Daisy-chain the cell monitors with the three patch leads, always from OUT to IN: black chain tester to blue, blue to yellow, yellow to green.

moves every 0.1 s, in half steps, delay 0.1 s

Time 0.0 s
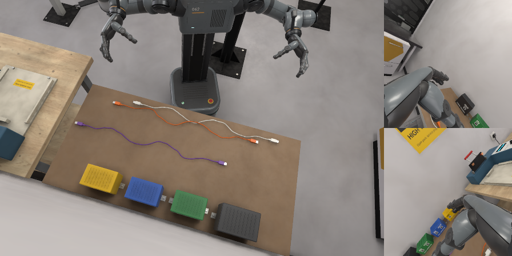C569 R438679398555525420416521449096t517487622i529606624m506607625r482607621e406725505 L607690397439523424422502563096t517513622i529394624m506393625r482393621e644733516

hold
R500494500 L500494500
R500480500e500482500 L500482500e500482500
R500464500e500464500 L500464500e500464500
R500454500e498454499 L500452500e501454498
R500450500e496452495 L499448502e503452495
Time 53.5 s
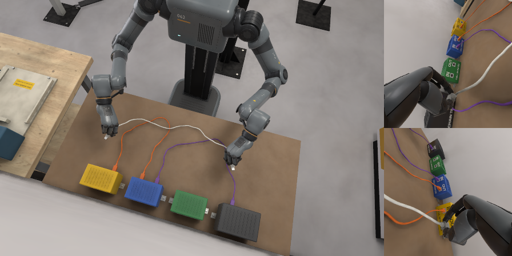C569 R419742334473585454556475421002t513533622i524558624m506545563r486543557e417737456 L553743303506585448587521545001t513466622i525441624m506455563r486457556e614732410

R483504456496466502500 L420502450497536505500
R481504454497466500500 L420504450495536504500
R480504456497466500500 L423506452496534502500
R482504463497472500500 L436504462498528503500
R490502473497480500500 L457502474499520502500
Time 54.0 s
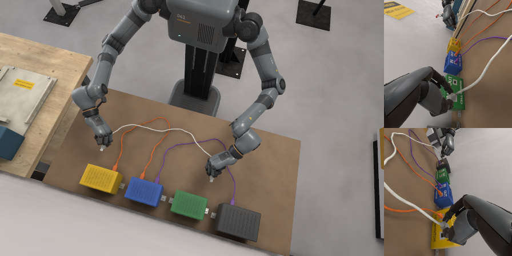C569 R415743321487583445578474443002t513533622i524558624m506545563r486543557e411727445 L531744290486584447596524513001t513466623i525441624m506455563r486457556e604726391

R497500488500490500500t508518494i499482492 L478502489499512502500t508479493
Rt507511497i499489495r500500499 L494500498t508482494i499517493
Rt507508498i499491497 Lt507489497i499511496
R499500502500500500500 Lt505492498i499508497
R498500499t503509498
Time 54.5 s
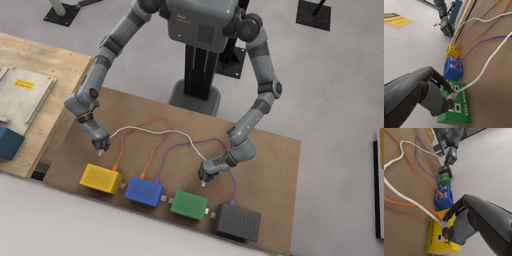C569 R414744317492582444583474451004t516532623i525559625m506545563r486543556e411724439 L525744287480583448597525503002t516467623i525441624m506455563r486457556e600724386

hold
hold
hold
L502500501
L502502501
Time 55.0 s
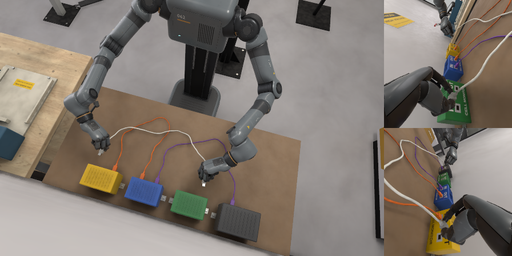C569 R413744317492582444583474451004t516531623i525559625m506545563r486543556e411724439 L525744287480583448597525503003t517468623i525440624m506455563r486457556e600724386

Lt501491497
Rt501510497r500500501
hold
hold
hold
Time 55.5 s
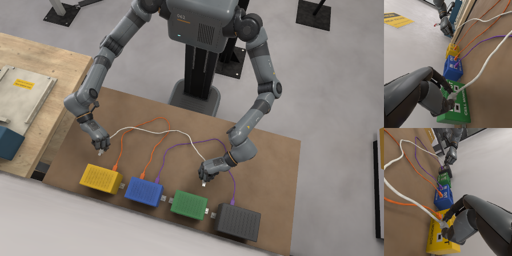C569 R413744317492582444583474451004t515532623i525559625m506545563r486543557e411724439 L525744287480583448597525503003t516468623i525440624m506455563r486457556e600724386

hold
hold
hold
R496524495502496501500 L499524494500502500500
R494548488503492502500 L497548488501506498500
R492554477503492502500 L495558477501506498500
